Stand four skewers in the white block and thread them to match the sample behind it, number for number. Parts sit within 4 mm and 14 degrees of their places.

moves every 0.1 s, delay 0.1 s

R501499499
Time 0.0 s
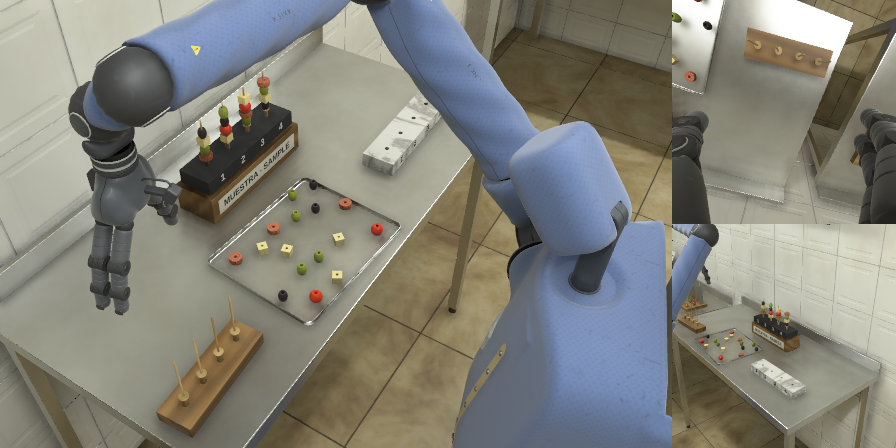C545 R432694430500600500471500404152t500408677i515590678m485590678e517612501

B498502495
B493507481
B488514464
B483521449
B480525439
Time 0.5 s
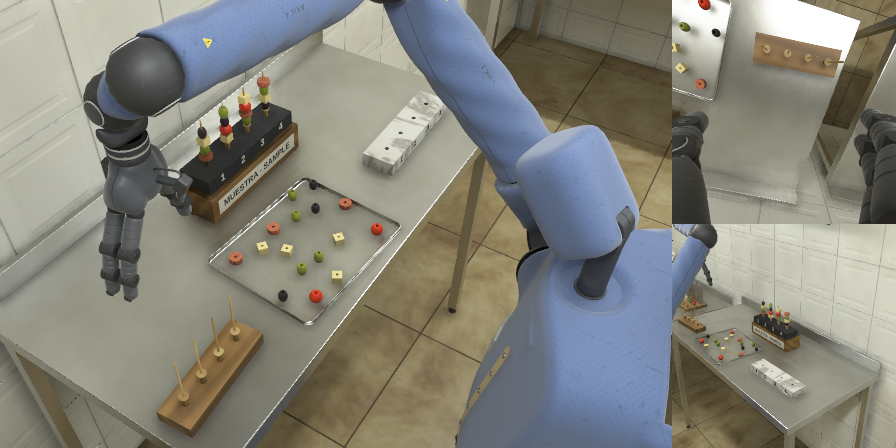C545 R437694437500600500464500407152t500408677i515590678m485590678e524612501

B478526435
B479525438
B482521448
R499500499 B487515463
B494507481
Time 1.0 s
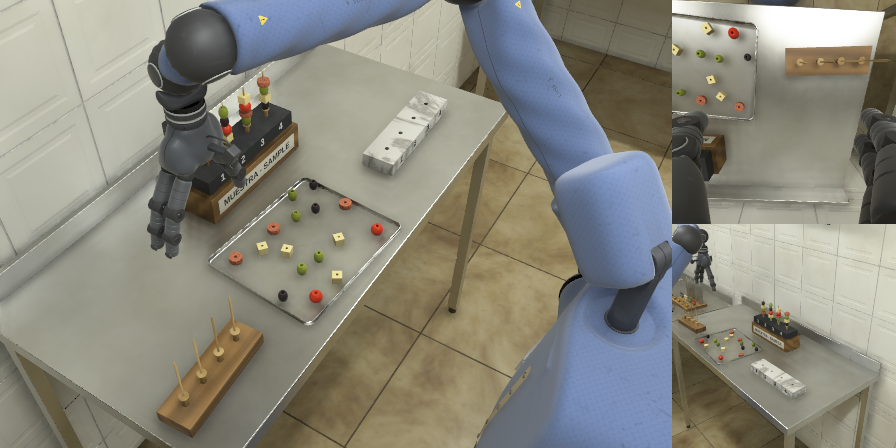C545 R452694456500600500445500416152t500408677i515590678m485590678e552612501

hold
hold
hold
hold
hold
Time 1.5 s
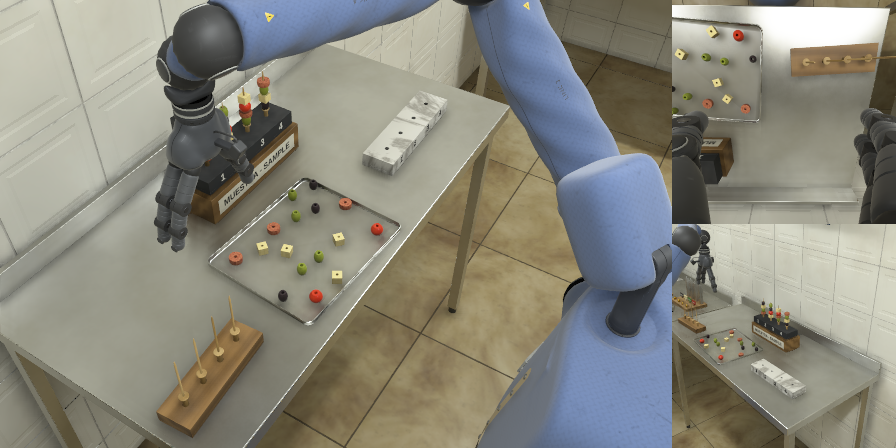C545 R454694458500600500443500418152t500408677i515590678m485590678e556612501

hold
hold
hold
hold
hold
Re498499502
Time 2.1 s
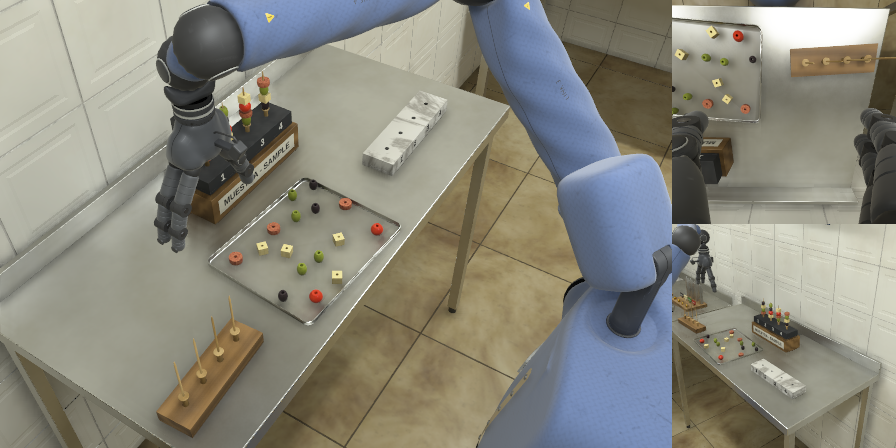C545 R454694458500600500444500417152t500408677i515590678m485590678e556612501

hold
Re497498505
R500500498e496498506
Re496496506
Re496497506
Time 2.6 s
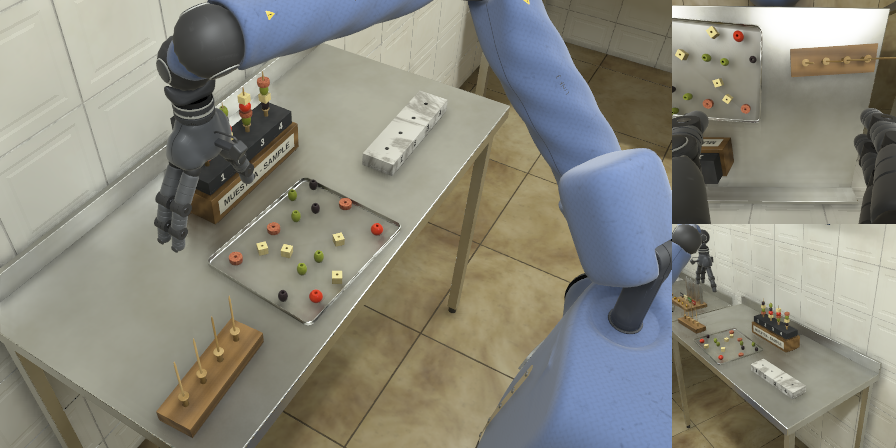C545 R454694458500600500443500418152t500408677i515590678m485590678e555611502

R501500498e496496507
Re496496507
Re495495508
Re495495508
Re495494508
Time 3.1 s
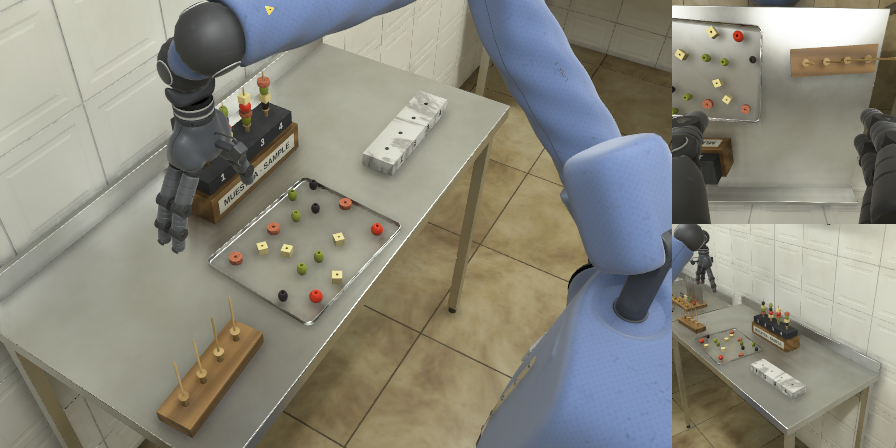C545 R454695458500600500444500417152t500408677i515590678m485590678e554608505

Re494494508
Re494492509
Re494492509
Re494493509
Re493493509
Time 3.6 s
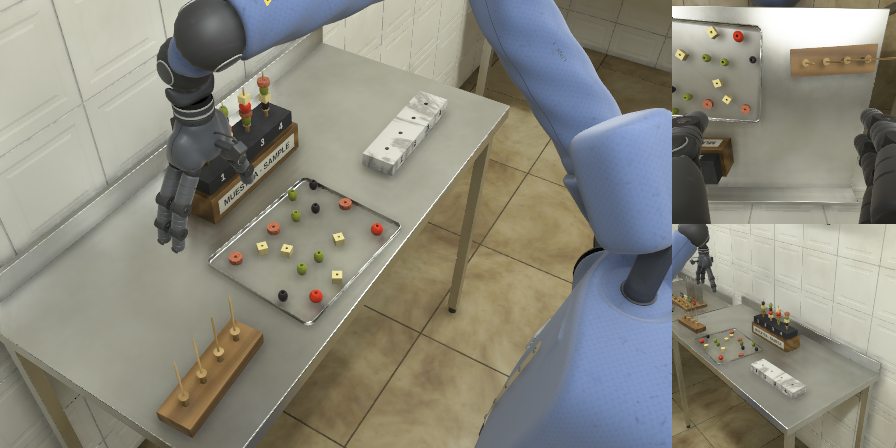C545 R454694458500600500444500417152t500408677i515590678m485590678e552603509

R500499498e493491509
Re493491509
Re493492509
Re493492508
Re493492508
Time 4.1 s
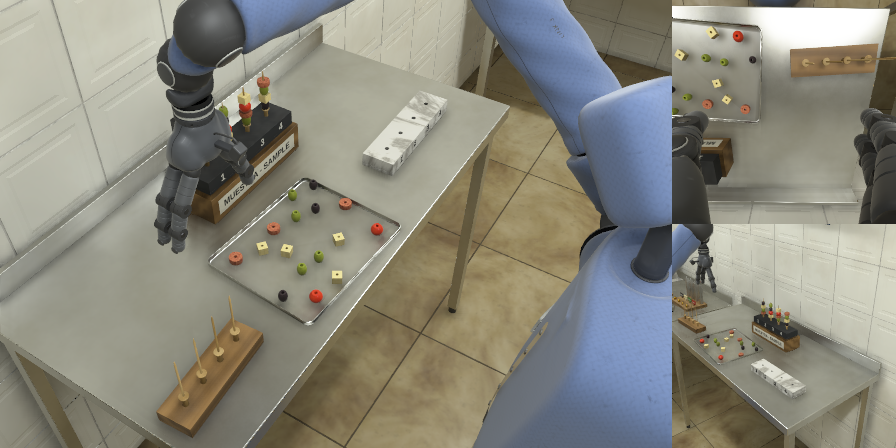C545 R454695458500600500443500418152t500408677i515590678m485590678e549598513

Re493492508
Re493491508
Re493491508
Re493492507
Re493492507
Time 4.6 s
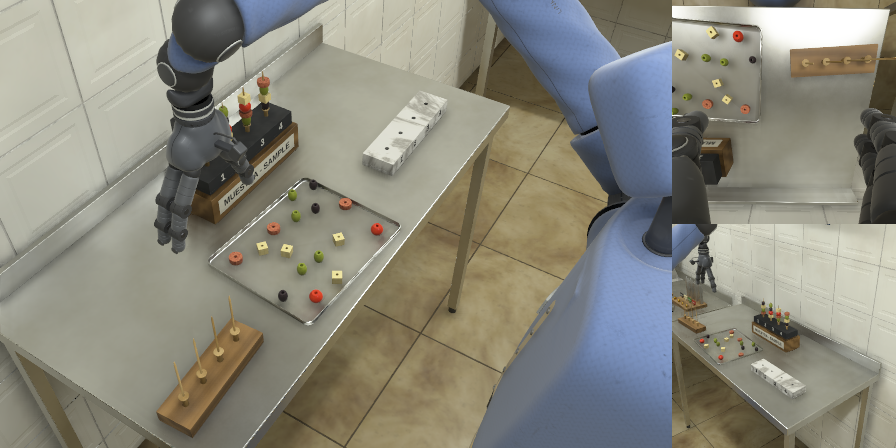C545 R454695458500600500444500417152t500408677i515590678m485590678e546592516

Re493492507
Re493492507
Re493492506
Re493492506
Re493492506
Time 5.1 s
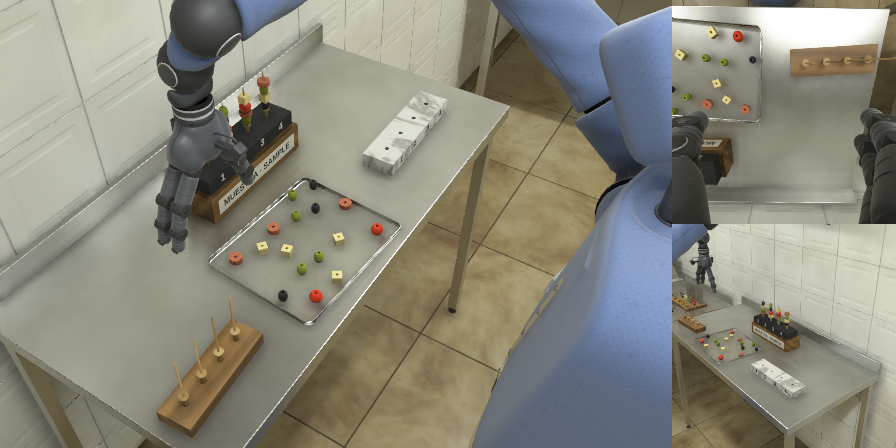C545 R454695458500600500444500417152t500408677i515590678m485590678e542587519

R501499498e493492505
Re493493505
Re493493505
Re493492505
Re493492505
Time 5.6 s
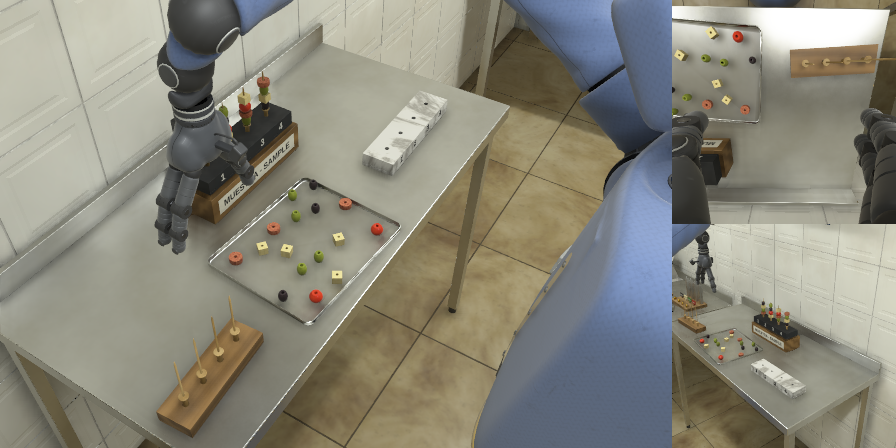C545 R454695458500600500444500417152t500408677i515590678m485590678e539582521

Re493493504
Re493493504
Re493493504
Re493493504
Re493493503
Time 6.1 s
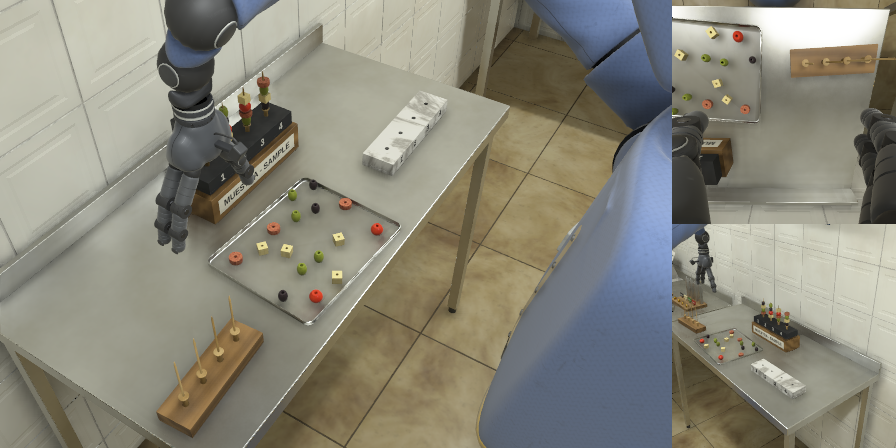C545 R454695458500600500444500417152t500408677i515590678m485590678e536577523

Re493493503
Re493493503
Re493493503
Re493493503
Re494494502
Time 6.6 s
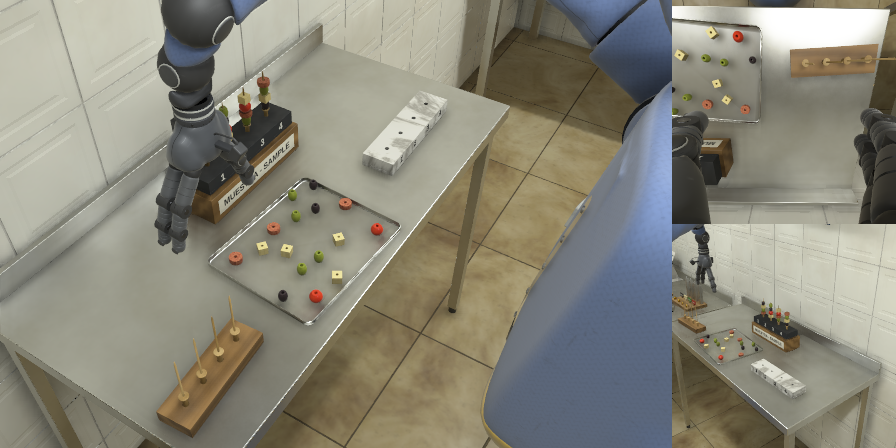C545 R454695458500600500444500417152t500408677i515590678m485590678e532572524

Re495495502
Re496497502
Re496497502
Re496497502
Re496497501
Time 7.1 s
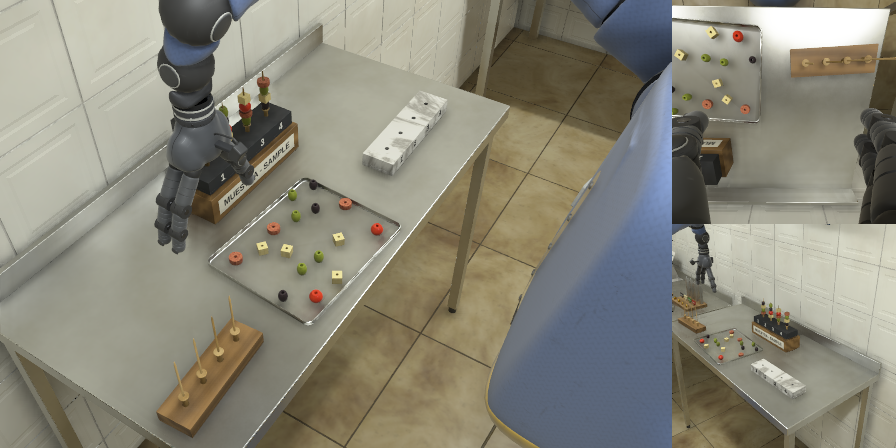C545 R454695458500600500444500417152t500408677i515590678m485590678e530569525

R501498499e496498501
Re497499501
Re497499501
hold
R500498498e498500501
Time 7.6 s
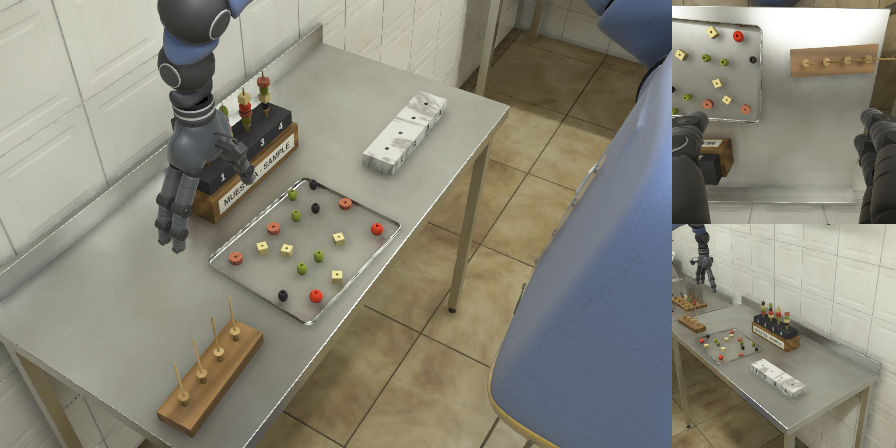C545 R454695458500600500444500417152t500408677i515590678m485590678e529566525

hold
hold
hold
hold
hold
R501499498500499500500t500501500i500499500m500499500
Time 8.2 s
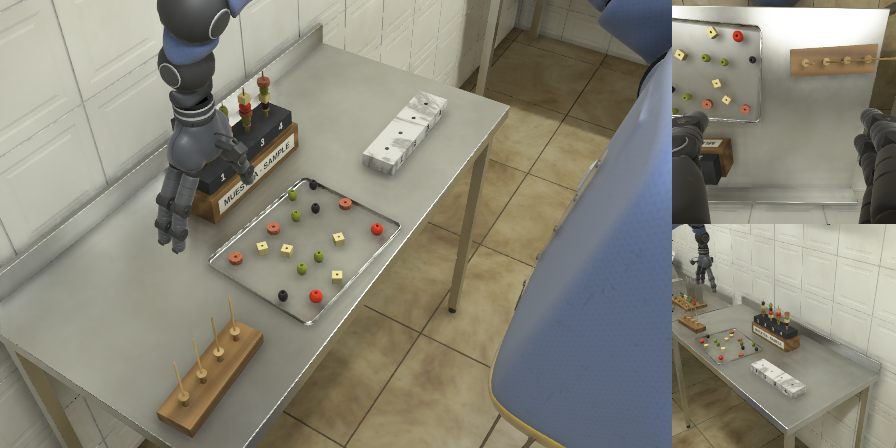C545 R454694458500600500444500417152t500408677i515590678m485590678e528566526

R501502496500495500500t500509500i500491500m500491500
R501505493500491500500t500512500i500488500m500488500
R502507492500486500500t500511500i500489500m500489500
R502507492501483500500t500508499i500490499m500490499
R502507492501482500500t500507500i500489500m500489500e494498493
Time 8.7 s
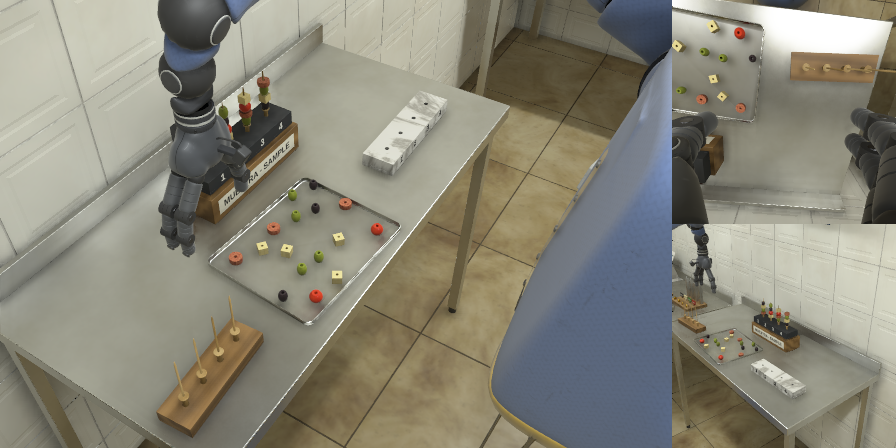C545 R454697456500600500454500411136t500420677i515578679m485578679e527567525

R502507491500481500500t500506500i500489500m500489500e494498493
R502507491500481500500t500506500i500488500m500488500
R503507492500481500500t500507500i500489500m500489500
R502506492500482500500t500508500i500489500m500489500
R502507492500482500500t500508500i500488500m500488500
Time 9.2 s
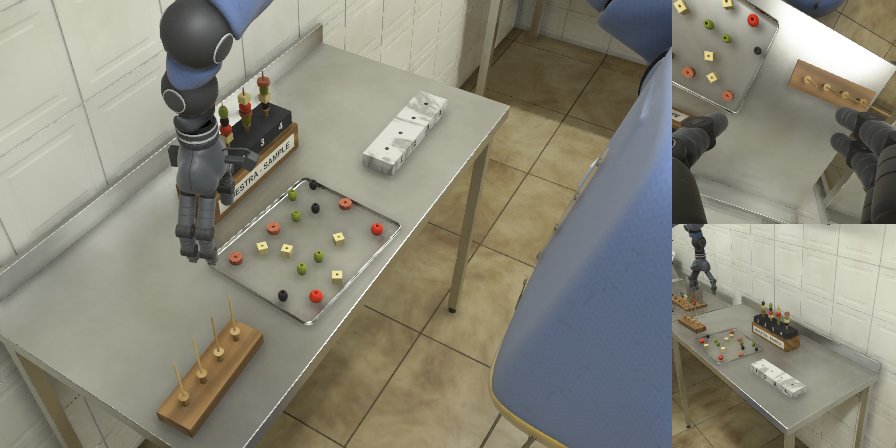C545 R455701453500600500487500401109t500430677i515561678m485561678e524565521

R502507492500481500500t500509500i500489500m500489500
R502507492500481500500t500509500i500488500m500488500e496499494
R502507492500482501500t500509500i500488500m500488500e496498493
R502507491500482500500t500509500i500488500m500488500
R502507492500481500500t500509500i500488500m500488500
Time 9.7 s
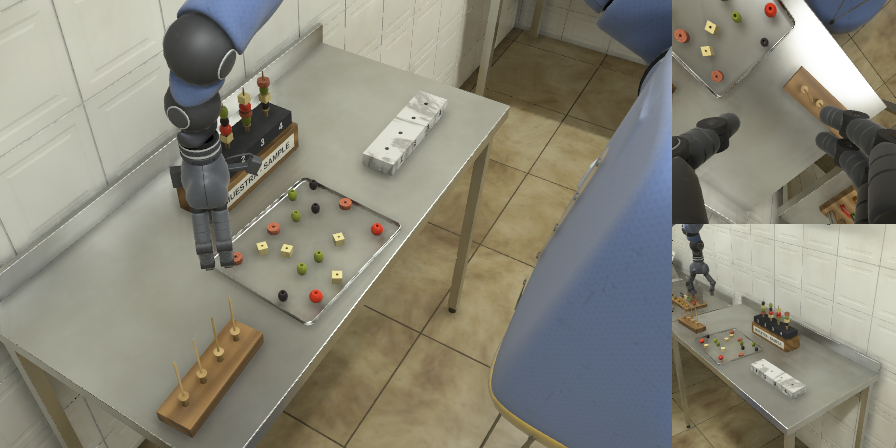C545 R456705449500600500521500402079t500443677i515544678m485544678e522564517

R501507492500481500500t500511500i500488500m500488500
R502507492500482500500t500512500i500487500m500487500
R502507492500482500500t500512500i500494500m500494500
R502507492500481500500t500513500i500494500m500494500e495499492
R502507492500481500500t500513500e495498491
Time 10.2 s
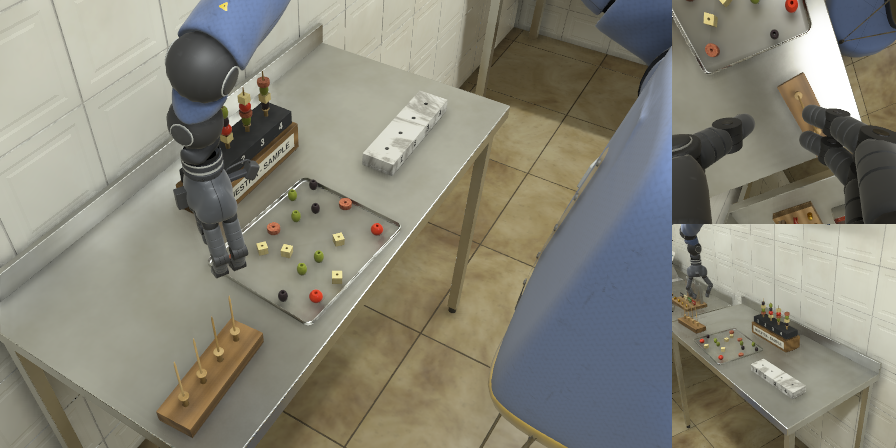C545 R457710446500600500553500415045t500459677i515527678m485527678e519565513

R502506492500481501500t500505500i500498500m500498500e495499491
R502506492500481501500t500507498i500493498m500493498
R502507492500482500500t500504500i500499500m500499500
R502508492500482500500t500507498i500496499m500496499
R502507492500484500500t500512497i500493498m500493498
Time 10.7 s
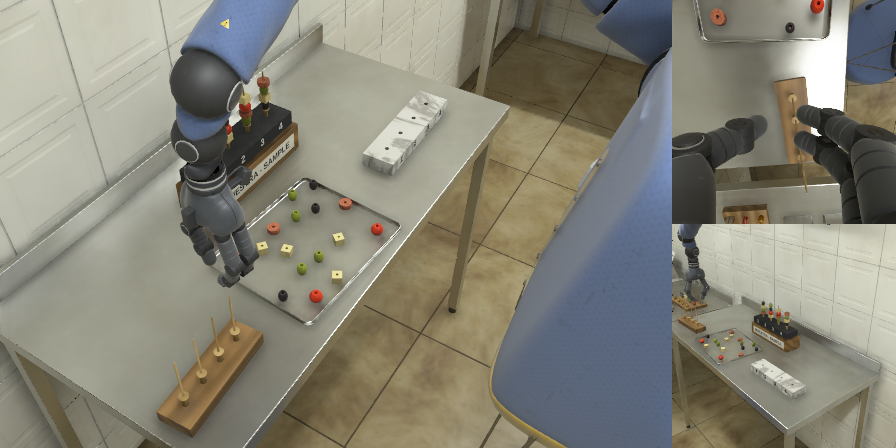C545 R458714442500600500579500438027t500473676i515522677m485522677e517563508

R502506493500488500500t500501500i500502500m500502500
R502504494500493500500
R501501497
hold
hold
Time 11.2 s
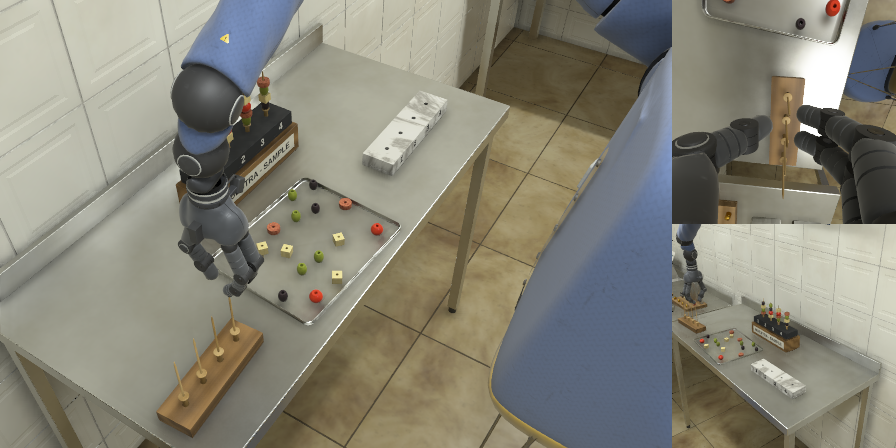C545 R458717440500600500589500454024t500476676i515523678m485523678e515564506

hold
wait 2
R501498497
hold
R500498497
R500499498
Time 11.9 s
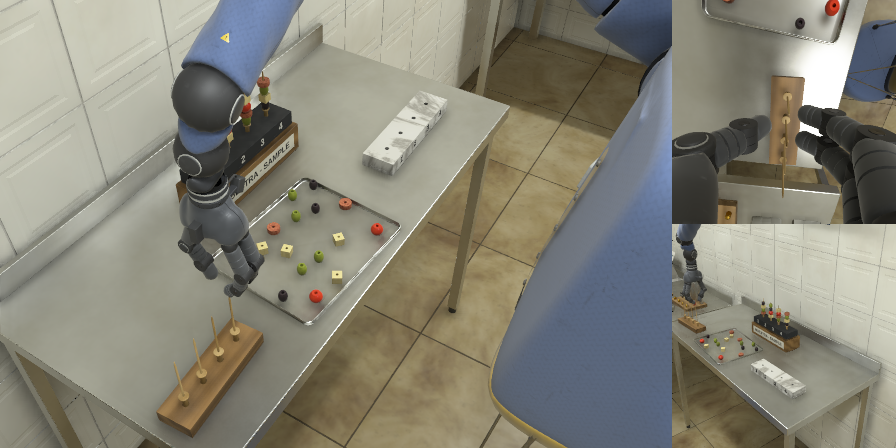C545 R459717439500600500589500454026t500475676i515524678m485524678e515564506

hold
R501501499
R501511498e495508498
R502523497e491517497
R502534497e488526498
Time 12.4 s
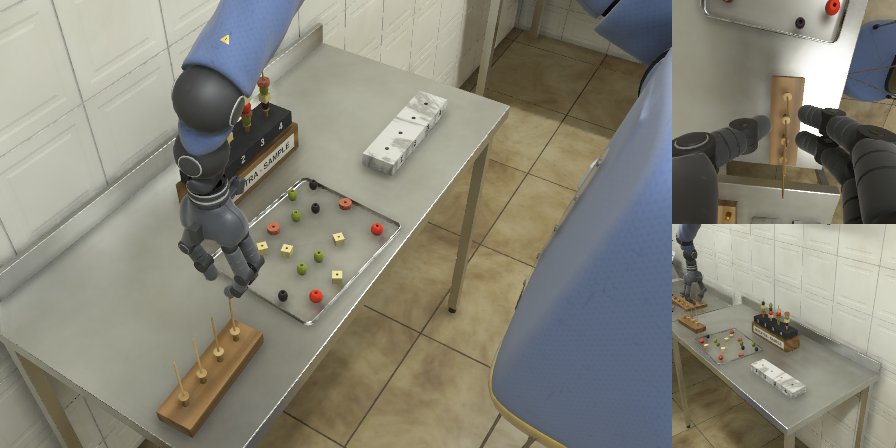C545 R459719439500600500589500454026t500475676i515524678m485524678e514565505

R501539498e487531499
R501541499e487533499
R501541498e488533499
R502539498e489532498
R501534498
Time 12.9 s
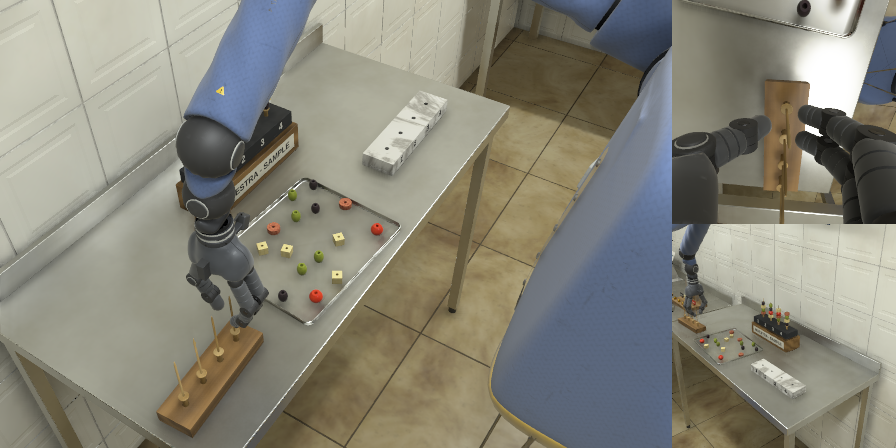C545 R459739439501600500589499454026t500475676i515524678m485524678e508580504

R500524499e495525503
R501515499e498524507
R500507499e500519508
R500503499e501515508
Re501509505
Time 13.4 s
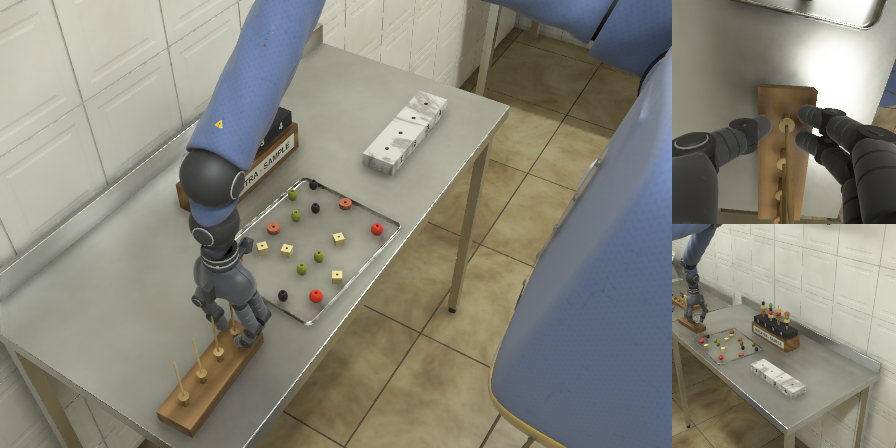C545 R459751439500600500589500454026t500475676i515524678m485524678e506592505

hold
hold
Rt500503500i500497500m500497500
Rt500504500i500496500m500496500
hold
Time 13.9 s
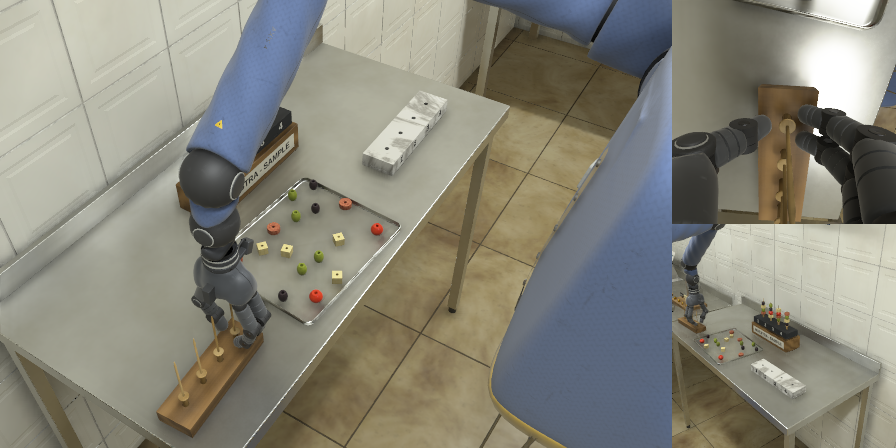C545 R459751439500600500589500454025t500476676i515523678m485523678e506593506

Rt500504500i500496500m500496500
Rt500504500i500496500m500496500
Rt500504500i500496500m500496500
Rt500504500i500496500m500496500
Rt500504500i500496500m500496500
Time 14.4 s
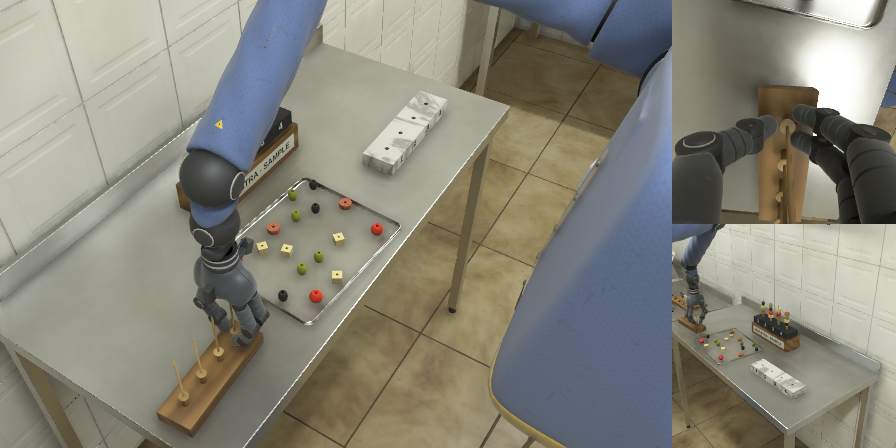C545 R459751439500600500589500454012t500482676i515517678m485517678e506593506

Rt500504500i500496500m500496500
Rt500499500i500499500m500499500
Rt500502499i500499499m500499499
Rt500503498i500498499m500498499
Rt500505498
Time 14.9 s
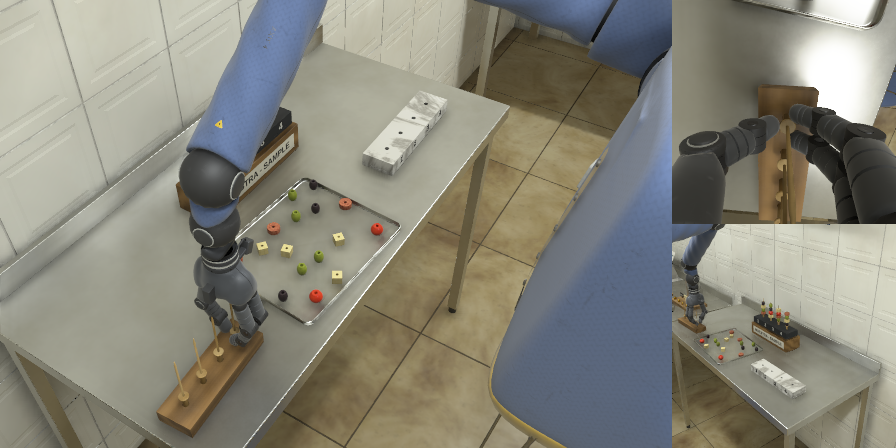C545 R459751439500600500589500454008t500484677i515515678m485514678e506593506

Rt500504499
hold
hold
R501491499i500497499
R502482500
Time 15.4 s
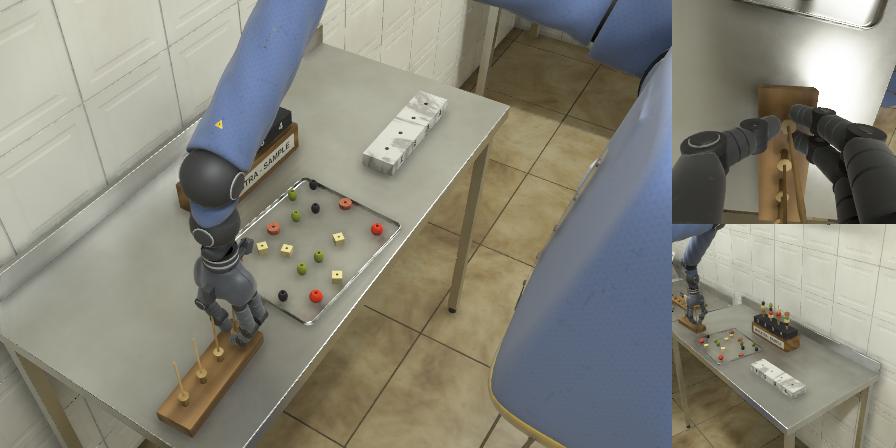C545 R459751439500600500589500454007t500485676i515515678m485515678e506593506

R506475509
R512476521
R520481536
R526489545500501499500e528487537
R528495550e530489538
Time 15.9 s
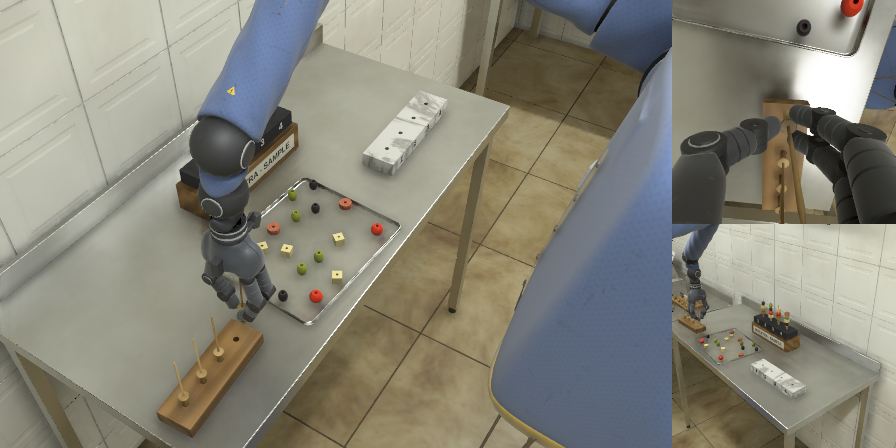C545 R464741448500600500589500454007t500486676i515515678m485515678e513585515

R528497550e532492538
R528498550e534494538
R528498549500501499500e534494535
R528498549e536494535
R529498549e538497535
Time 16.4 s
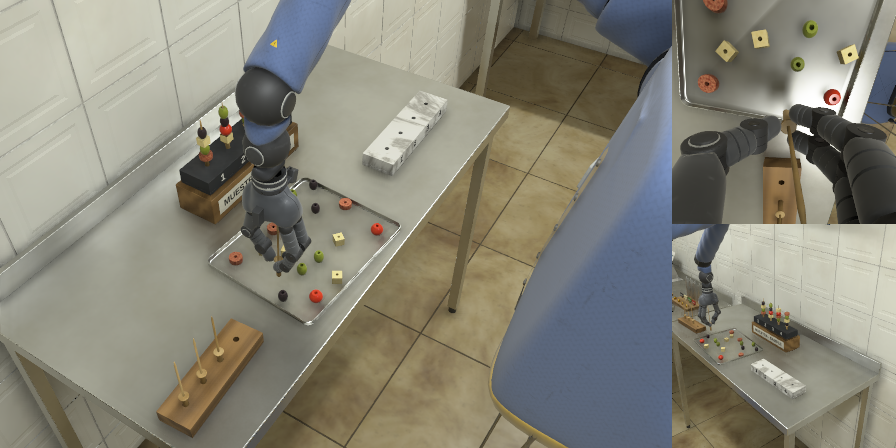C545 R478740475500600500588500452007t500486676i515515678m485515678e530579535

R528498550e539497533
R528498550500501499500e539496530
R528498550e540496528
R528498549e541495526
R528497549e542497525
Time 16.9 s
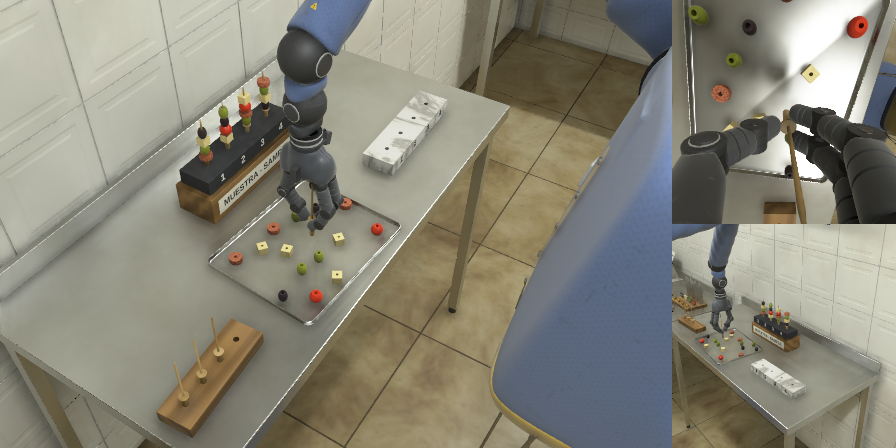C545 R493740502501600499587499451007t500486676i515515678m485515678e551577552

R528498549e541498523
R528498549e541499521
R528498550500501499500e541499519
R528498549e541500518
R528498550e544505519
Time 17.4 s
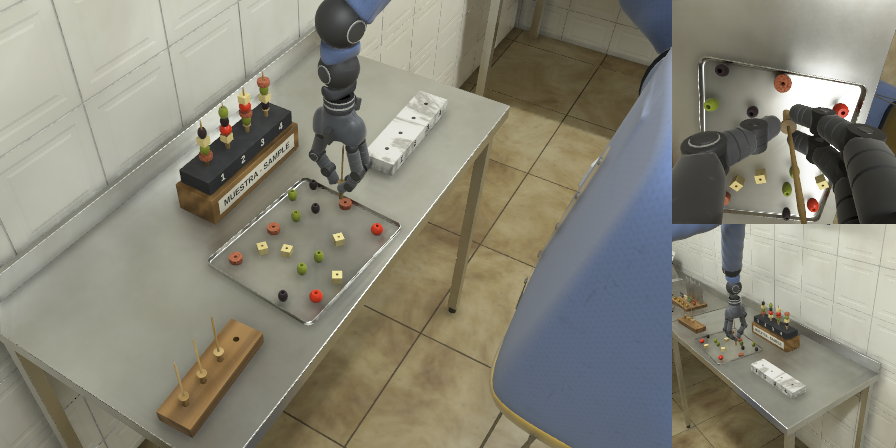C545 R507739529501600499587498451007t500486676i515515678m485515678e574574564

R527497549e549513521
R528498549e556526524
R528498550501501499500e562537525
R528499548e560540521
R524499542e551537515
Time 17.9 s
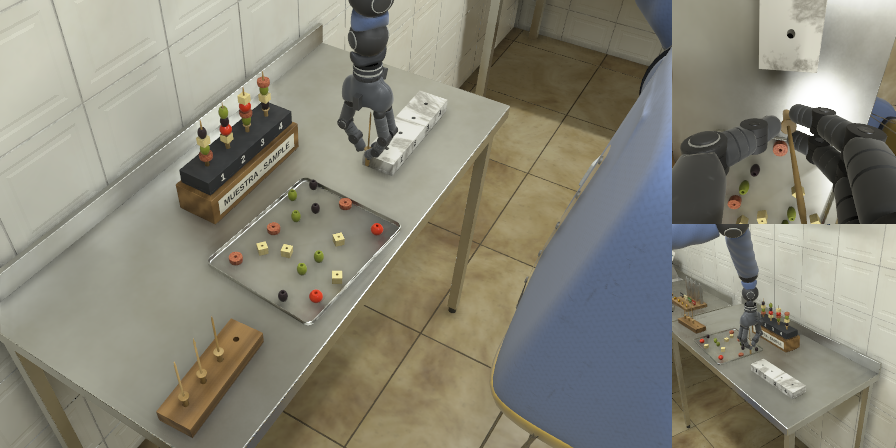C545 R521739556502600498587498450006t500486676i515514678m485515678e602583576

R519498534e539532510
R513498523501501499500e526523506
R508498514e514514503
R504498505e508509502
R501498501e502504501
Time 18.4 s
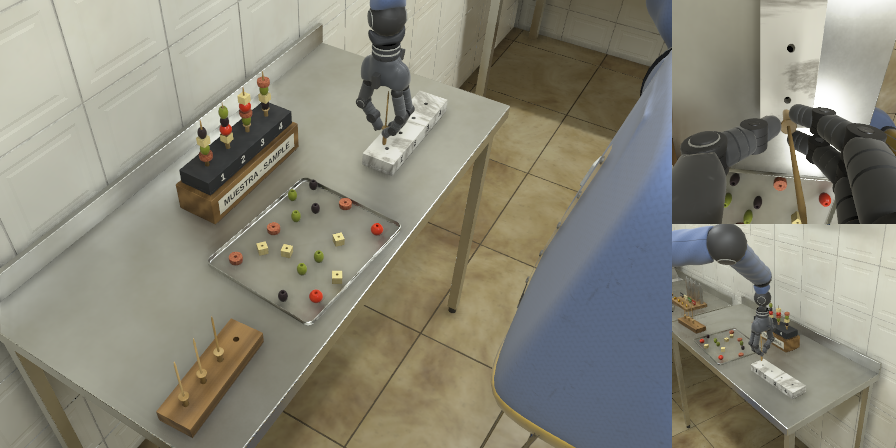C545 R530739573503600499586497449006t500486676i515514678m485515678e621597581

hold
hold
hold
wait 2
R502503500501500499500
R503507501e497512501
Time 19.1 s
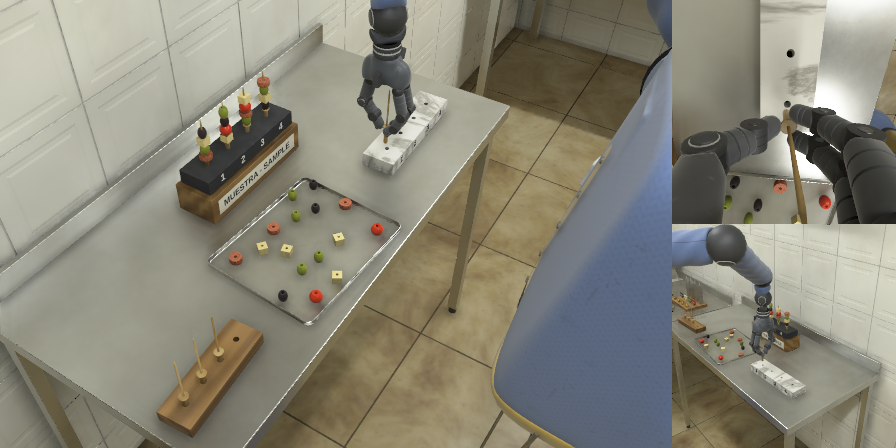C545 R531739574503600499586497449006t500486676i515514678m485515678e622597581

R503509501501500499500e500517502
R502509500501500499500e500516502
R501506498e501516502
R500505497e503515502
R500505498e501514501
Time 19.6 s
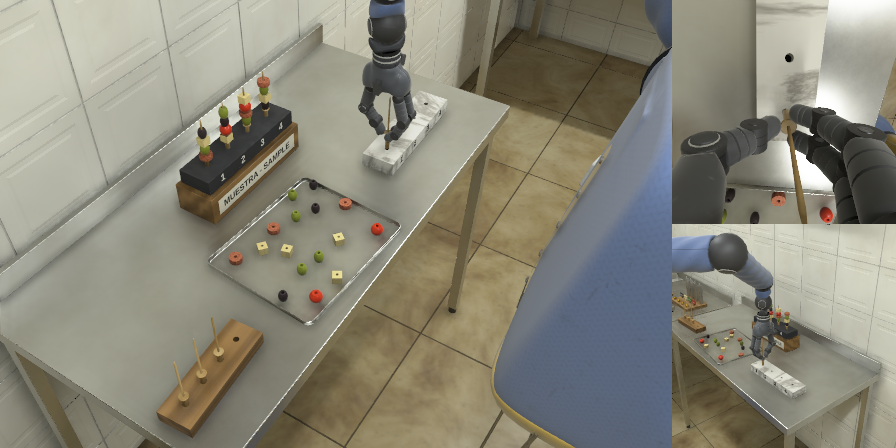C545 R532743574505600500586496449006t500486676i515514678m485515678e622603581

R500507498e500513501
R500505498e501510501
R500501499
hold
hold
